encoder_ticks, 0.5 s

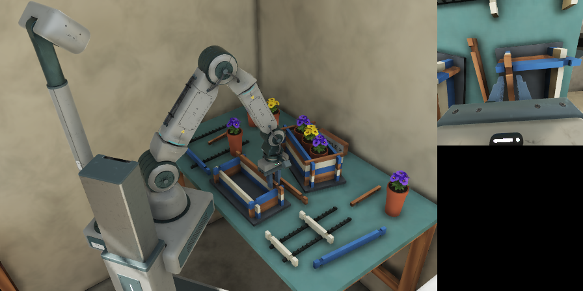R joints 41 34 -4 123 1 24 80, 355 -295 877, -2 -2 -100, -81 58 0, 24. Torso joints 559. Base. Camera -766 -626 1913, 73 36 -59, 38 -92 -9
2513,2430,2004,3444,2064,2317,2959,24,559,0,0,2048

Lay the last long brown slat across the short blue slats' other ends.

2473,2376,1997,3409,2071,2410,2987,28,559,0,0,2048
